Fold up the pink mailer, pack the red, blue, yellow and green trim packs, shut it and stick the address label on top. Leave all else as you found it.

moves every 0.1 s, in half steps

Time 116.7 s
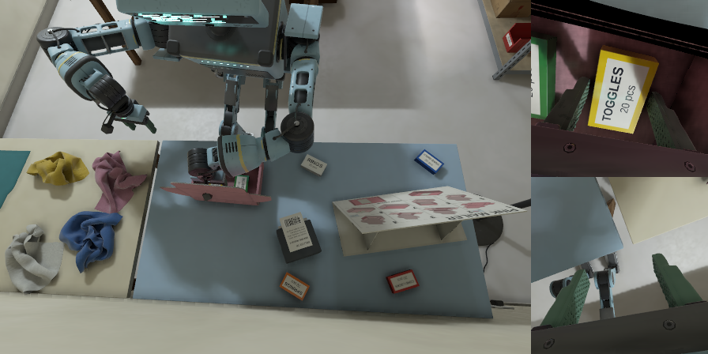C570 R378710371500600501402500518070e322663422 L440741328501600500400501509064e514679348

L500436503
L503406508501500499505
L509396514500498500500e513444504
L522410518e524448503
L554444515501494499500e555468502
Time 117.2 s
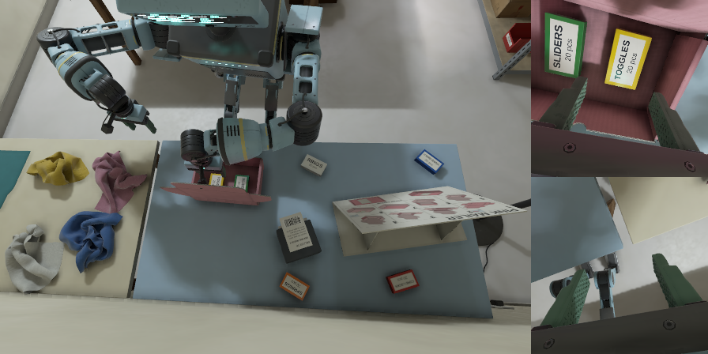C570 R378710371500600501402500518070e322663422 L444717331501600500400501508069e517667349

L585480514503488500500e585490502
L602498513500486500500e602500507
L608506516500486500503e604504514
L608506516501486499500e607506523
L610504514501486499496e603504530
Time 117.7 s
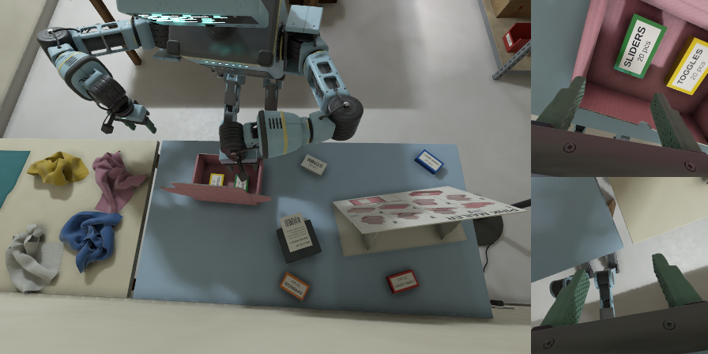C570 R378710371500600501402500518070e322663422 L472717335500600500400500495070e544666352

L609506511501486499500
L607506511501486499500
L608506513501486499500
L609504511500484500500
L609504511500484500500e590510567
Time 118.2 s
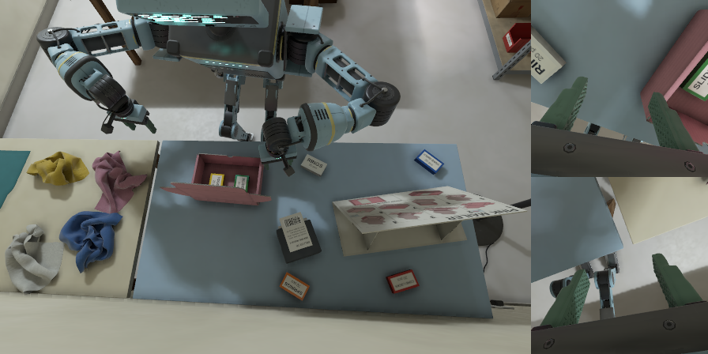C570 R378710371500600500402500518070e322663422 L502718338500600500402500481068e571670365

L608506513501486499505e582510570
L609506511501486499500e575512575
L609506511501486499500e568512579
L609504511500486500497
L609506511500486500500
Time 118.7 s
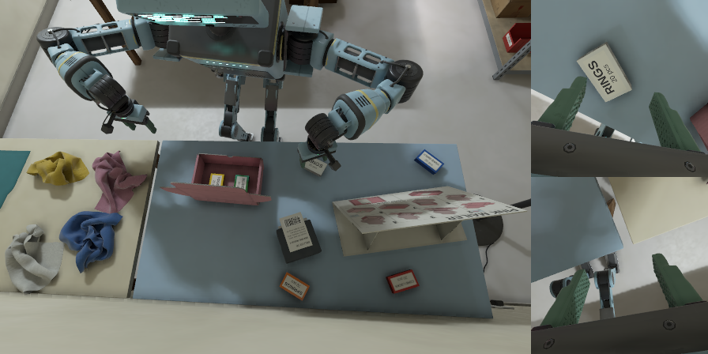C570 R378710371500600501402500518070e322663422 L532720342500600500405500468070e591673387

L609506511501486499500
L609504511501486499500
L608504513500486500500
L610504514500486500500
L611504513501486499504
